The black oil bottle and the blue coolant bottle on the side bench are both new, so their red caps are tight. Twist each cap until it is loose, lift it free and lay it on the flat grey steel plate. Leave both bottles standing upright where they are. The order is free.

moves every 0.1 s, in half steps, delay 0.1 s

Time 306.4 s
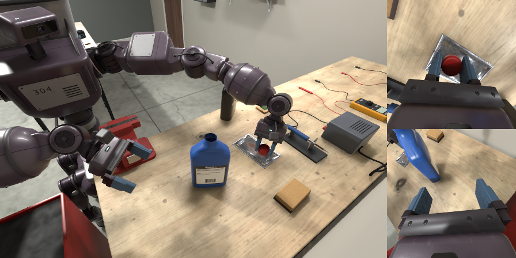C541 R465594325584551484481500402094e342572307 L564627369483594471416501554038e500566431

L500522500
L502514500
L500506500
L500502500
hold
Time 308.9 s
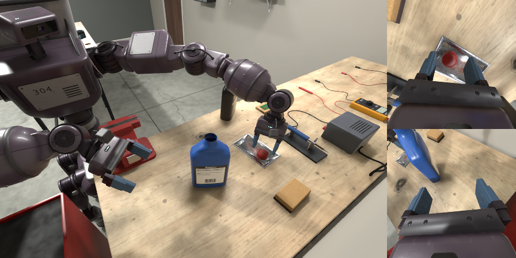C541 R465594326584551484481500402094e342572307 L563620368484595472417502556059e501562433

L464390486508516490500
L463388484508518490500
L461388482508518490500
L462390480508518492500e485442495
L458394479508518492500e483444488
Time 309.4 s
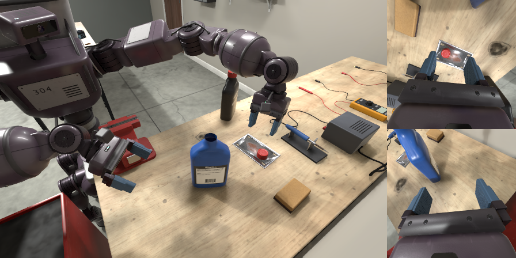C541 R465594326584551484481500402094e342572307 L554592364489597480426506567059e499545438

L451400474510520491500e482448484
L435412468510520489500
L417436462512522489500
L406460450512522491500
L398480450511520493500
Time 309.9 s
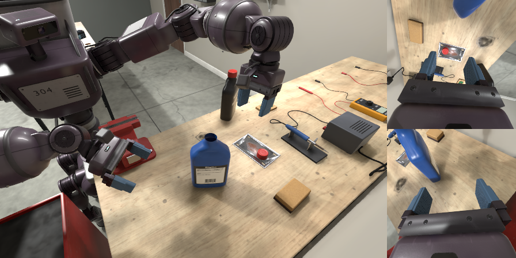C541 R465594325584551484481500402094e342573306 L539568356495599490439505579059e495533436

L398500452509518494500e486480475
L407518454509516494500e485484473
L427532461507512496500e490494474
L449540473506508499500
L474532486
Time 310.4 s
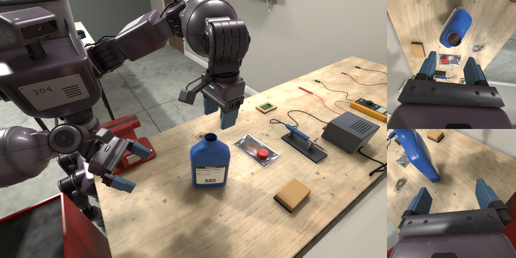C541 R465594325584551484481500402094e342572307 L516568345500600498452502588059e492528430

L490514492500502500500
hold
hold
L502512501500514500500
L502524501500528500500
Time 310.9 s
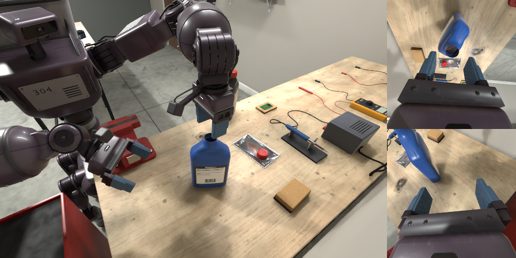C541 R465594326584551483481500402094e342572307 L511572342501600499454501589059e492529428

L500530502500538500500
L499532502500542500500
L499540502500542500500
L500544502500540500500
L502542500500528500500e504512499
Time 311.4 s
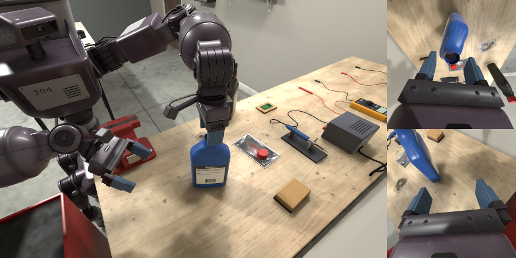C541 R465594326584551484481500402094e342572307 L511580342501600499484501599059e493533429

L502532500500516500460
L500518498500506500460
L500508500500502500460
hold
L500500500500500500460
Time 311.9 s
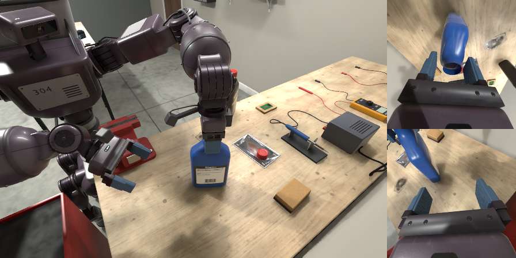C541 R465594326584551484481500402094e342572307 L511587341501600499498501600057e494535429

L500500500500498500490
L500498500500498500490
L500496500500500500490
L500492500
L500484500
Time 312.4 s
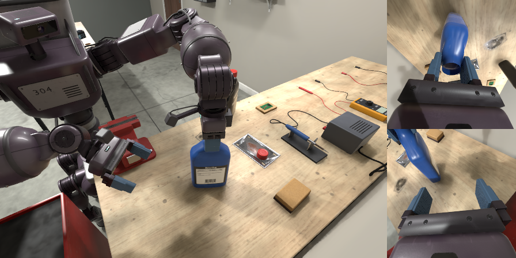C541 R465594325584551484481500402094e342572307 L511587341501600499498501600041e494535429

L500478500
L500478500500500500500
L498480500
L500486498
hold
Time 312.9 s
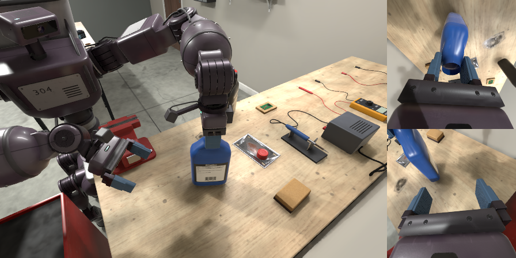C541 R465594325584551483481500402094e342572307 L511584342500600500498500600041e494534429

hold
hold
L499496494500510500500
L497494486500522500500
L495494477500534500500
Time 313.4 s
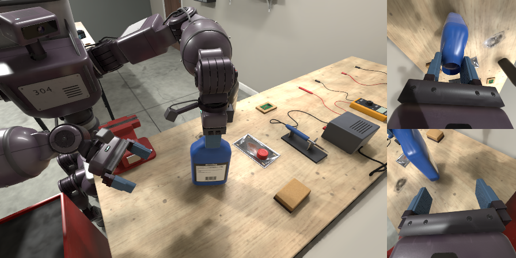C541 R465594325584551484481500402094e342572307 L511583341501600499500501600041e494534428

L493492471500544500500
L494492464500550500500e487504464
L493494463500552500500e487504460
L493494461500554500500e484506459
L493494461500554500500e484510459
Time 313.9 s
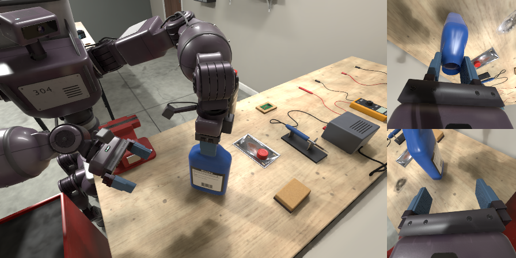C541 R465594325584551484481500402094e342572307 L509583333500600499538501593041e491536420

L493492461500554500500e482510457
L493496461500554500500e482512457
L492496459500556500500e479510456
L490498459500556498500e477512456
L489494460500554498500e475512454
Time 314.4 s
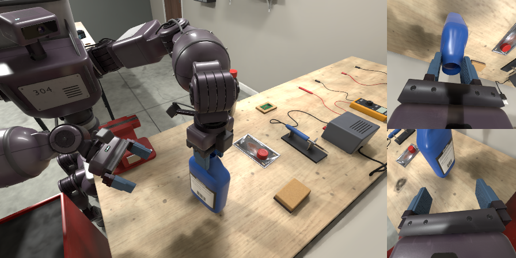C541 R465594325584551484481500402094e342573307 L506583323500600500577501564041e487539409

L489496461500552500500e473514453
L493506463500548500500e475516456
L496516466500540500500e479516464
L498514482500524500500e487512480
L495508497e496508493
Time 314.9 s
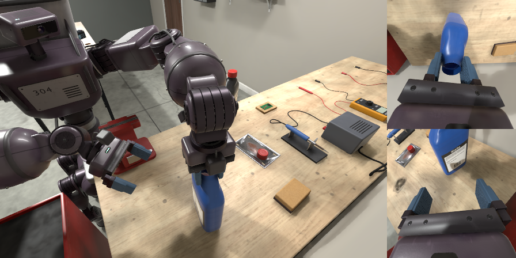C541 R465595325584552484481501402094e342573307 L504585313500600500597500525041e481543398

L498508500e500504500
Le500502500
hold
hold
L499500502500500500525
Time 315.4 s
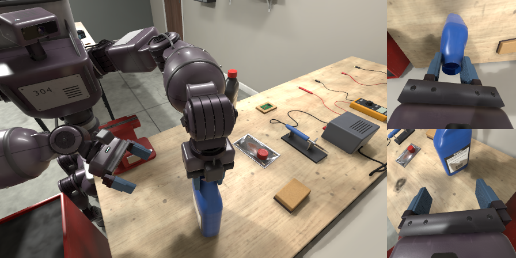C541 R465594325584551484481500402094e342573307 L503587312499600500598500521041e481545397

hold
L500500500
hold
hold
hold
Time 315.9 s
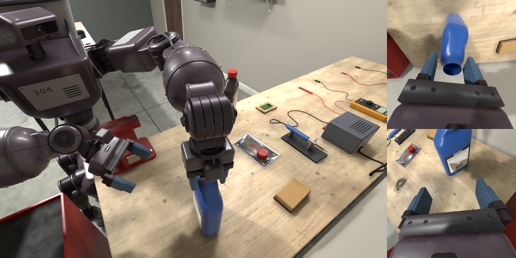C541 R465594325584551484481500402094e342572307 L503587313500600500598500521063e480545397

L500496500
L500474500
L501452504500502498500
L505434523500514498500
L515432548500530500500
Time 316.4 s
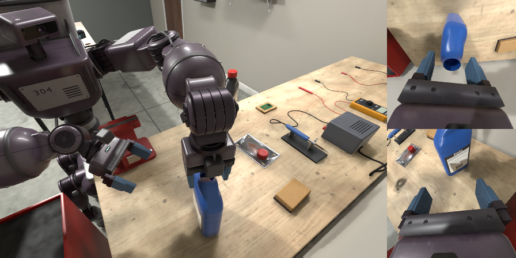C541 R465594325584551484481500402094e342573307 L503584312500600500598500521066e480543397

L526440578500548502500e539460579
L531454598500560500500e548466602
L529462608500566500500e549474614
L528468611500566500500e542482611
L530476612500564502500
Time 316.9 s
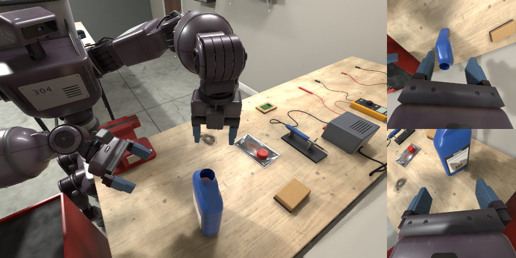C541 R465594325584551484481500402094e342572307 L509569333500600499598500479066e489534417

L532482612500562502500
R500500500 L533490616502558501500
L533494616502558500500
L533498616500556500500
L531500616500556500500
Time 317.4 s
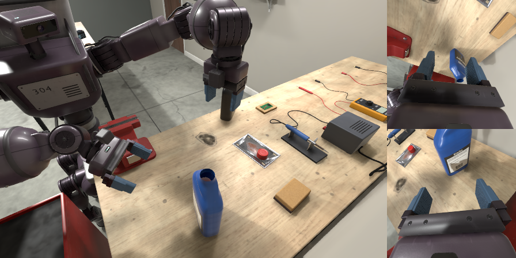C541 R465594325584551484481500402094e342572307 L516565360500600500576500436066e497534445

L531500616502554501500
L529498614502554500500
L531500614500554500500
L531502614500556500500
L532502612500556502500
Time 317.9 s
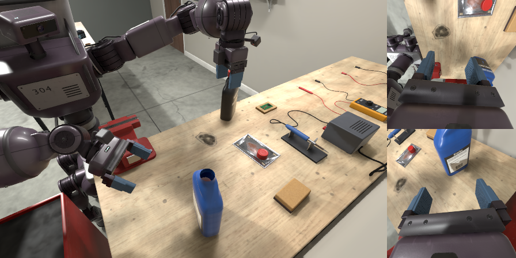C541 R465594325584551484481500402094e342572307 L524565390500600500537500407066e497536472

L532502610502554501500
L532500612502554500500
L532502610500554500500
L528512602500552500500e472514566
L525524591500546500500
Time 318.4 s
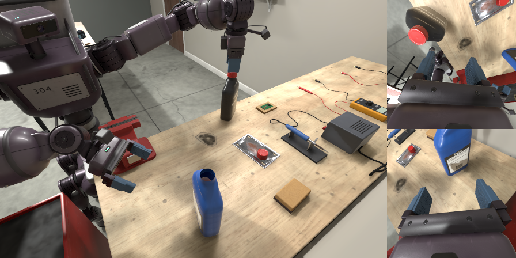C541 R465594325584551484481500402094e342572307 L534565423500600500484500401066e491538493

L521534571500538500500
L516530552500526500500
L507518529500514500500
L502508510
hold
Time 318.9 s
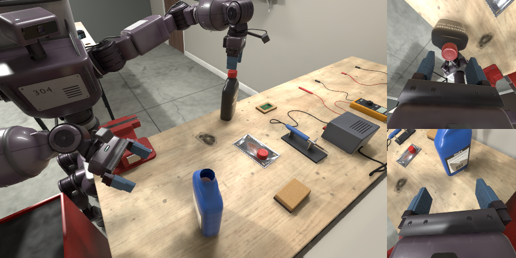C541 R465594326584551484481500402094e342572307 L539572440500600500457500410066e485540503

hold
L501520506500508500500
L502540508500516500500
L501550506
L500540502
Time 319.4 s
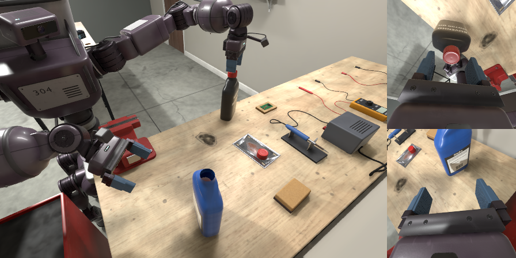C541 R465594326584551484481500402094e342572307 L540575440500600500453500412066e485541504

L499524502
hold
L500500500500502500500
L500500500500502500460
L500500500500500500460
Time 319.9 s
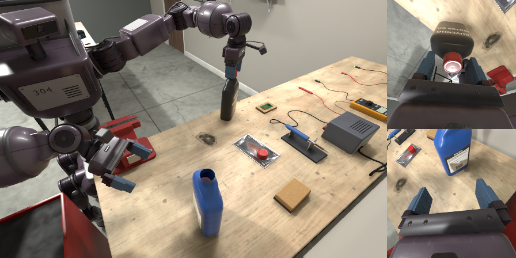C541 R465594325584551484481500402094e342572307 L540581441500600500450500414066e484541505

L500500500500500500460
L500500500500500500460
L500500500500500500460
L500500502500500500490
L500500502500500500490
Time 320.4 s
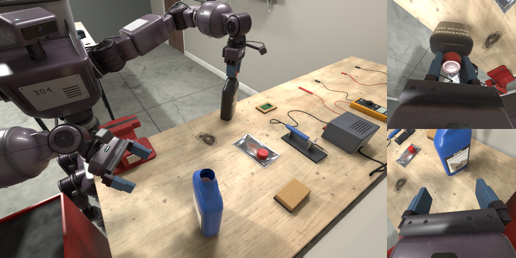C541 R465594325584551484481500402094e342572307 L540581440500600500449500414038e484541505

L500500500500500500490
hold
hold
hold
hold
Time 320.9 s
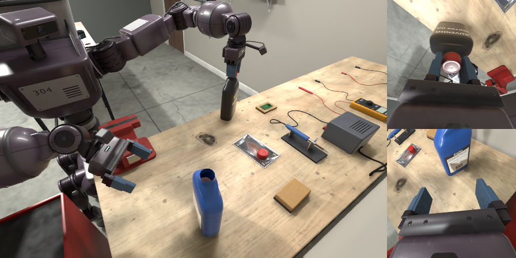C541 R465594325584551484481500402094e342573307 L540581440500600500449500414038e484541505

L502512501
L504522501
L505530503
L509538504500498500500
L509544504500496500500
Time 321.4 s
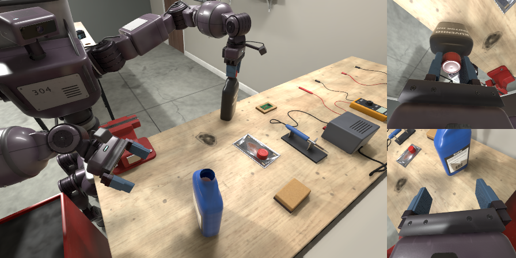C541 R464594325584551484481500402094e342572307 L540582440500600501449501414038e485540505

L509548504500490500500
L511552504500480502500
L511556504500470502500
L511556504502462501500e502510501
L509556504502458501500
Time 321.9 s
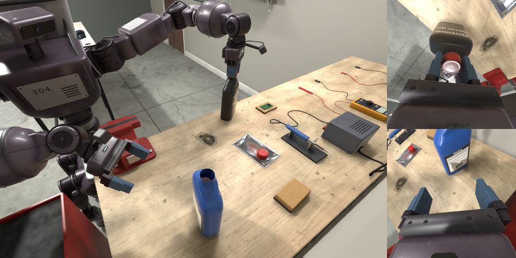C541 R464594325584551484481501402094e342573307 L539582440501600499458500409039e485540504

L509552504503452503500
L510552506503452503490
L509552504501466504490
L507552504501484504490
hold
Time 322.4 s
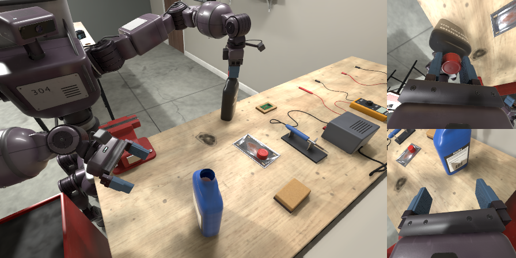C541 R464594325584551484481501402094e342573307 L539582440501600500490500401038e485541504

L509552504
hold
hold
L510554506501478504500
L508556508501456504500
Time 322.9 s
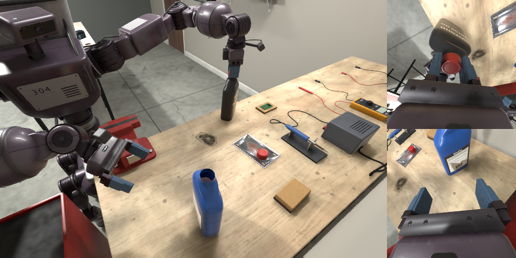C541 R464594325584551484481501402094e342573307 L539582440501600500491500400038e485541504

L508558508501436504500
L508558508501424504500
L508556508501408504500
L508552506501396504500
L508550506499390504500e499506504
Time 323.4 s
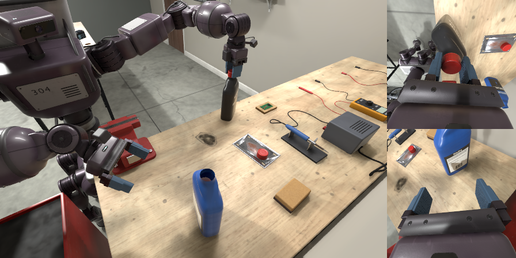C541 R464594325584551484481501402094e342572307 L538582439501600500545499411038e485540505

L508546506499388502500e499506504
L507544504499386502500e499504504
L507542504499384502500
L507538504499386502500
L507536504500386502500
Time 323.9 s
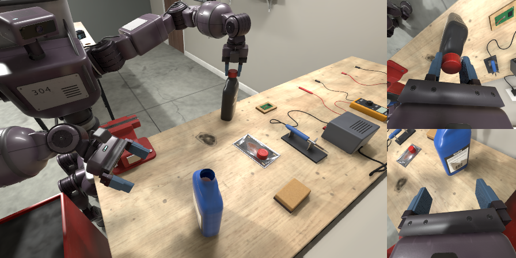C541 R464593325584551484481500402094e342572307 L537582437500600500599500487038e485541505

L509536504500386502500
L509534504500386500500
L509534504500386500500e499504502
L507534504500386500500e499504504
L508534506500386500500e499502504
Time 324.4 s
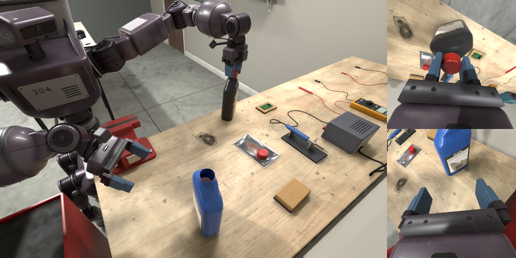C541 R464593325584551484481500402094e342572307 L539582436501600499566500575038e485540505

L508534506500386500500e499498502
L508532506500384500500e499500502
L507534504500384500500
L505532505500386500500
L506532507500386500500
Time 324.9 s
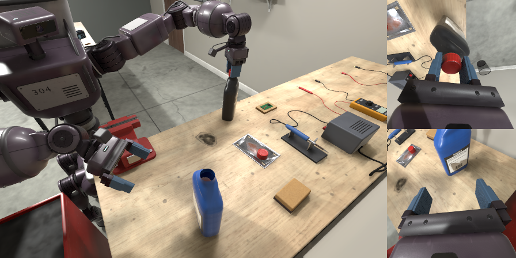C541 R464594325584551484481500402094e342572307 L541581436501600500473500596038e485540505

L505532505500386500500
L505530505500386500500
L506528507500386500500
L506524507500394502500e500504502
L503510503502430501500
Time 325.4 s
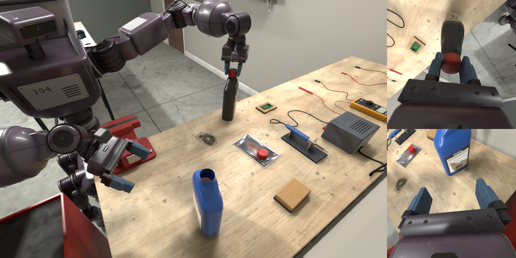C541 R464594325584551484481500402094e342572307 L542581438501600500405501531038e484539505

L500492502502470501500
L500470500
L498454499
L498468499
L501492498500500500500
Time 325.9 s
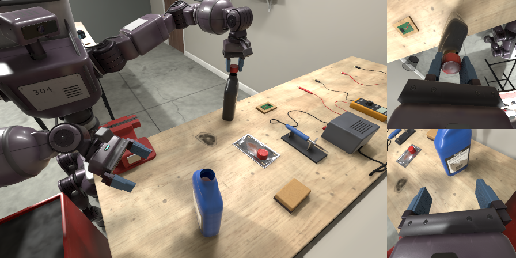C541 R465593325584551483481500402094e342572307 L542577439500600500400500501038e484539505

hold
L500504498
L500500498
L505482485
L510466465
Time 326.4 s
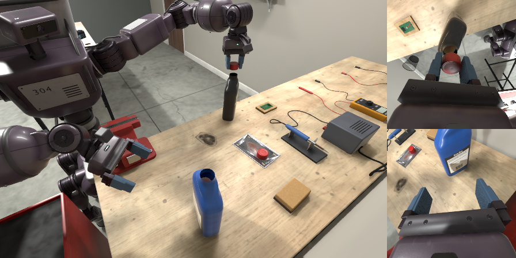C541 R465593325584551483481500402094e342572307 L542574439501600500400501501038e484539504

L518468434
L523484413
L528510399
L530530399
L527552405
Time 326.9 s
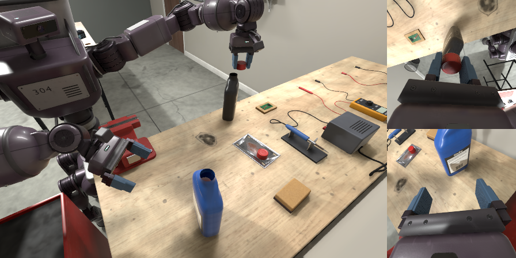C541 R465594326584551483481500402094e342572307 L546569423500600500400500501038e492539489

L523566413
L519580422
L516588428e520520436
L518594434e516522437
L519592434
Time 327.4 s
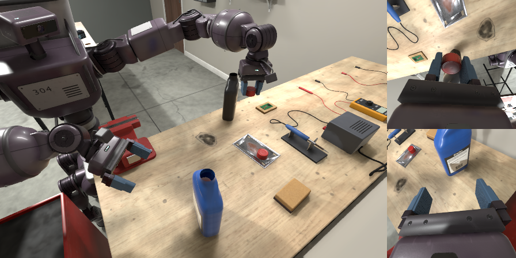C541 R465594325584551483481500402094e342572307 L552585401500600501400500501038e499543470

L518594434
L514594437
L509592451
L508588465
L506576480
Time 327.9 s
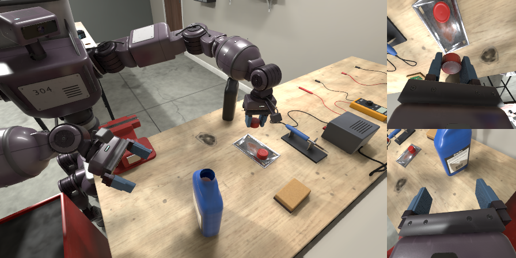C541 R465594325584551483481500402094e342572307 L555608385500600501400500501038e502552453

L505560486
L503534493
hold
hold
hold
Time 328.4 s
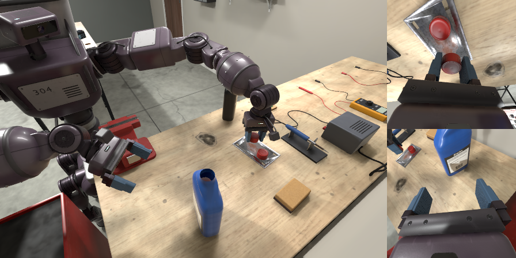C541 R465594325584551484481500402094e342572307 L556621382500600500400500501038e503558448

L496518501
L493536504e500504500
L493548504
L498544500
L500540500
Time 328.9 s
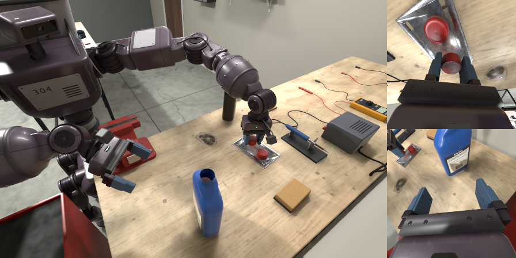C541 R465594325584551484481500402094e342572307 L556625382500600500400500501038e503559448

L500528500
L498514500
L498504500
hold
hold
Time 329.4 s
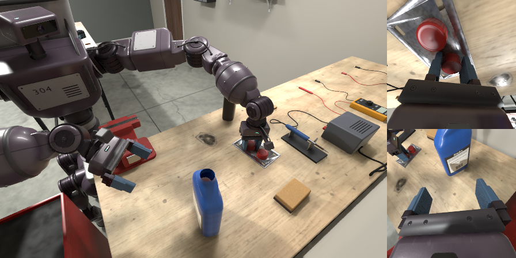C541 R465594326584551484481500402094e342572307 L555632382501600500400501501038e503562448

L502502500500500500518
L500500500
hold
hold
hold
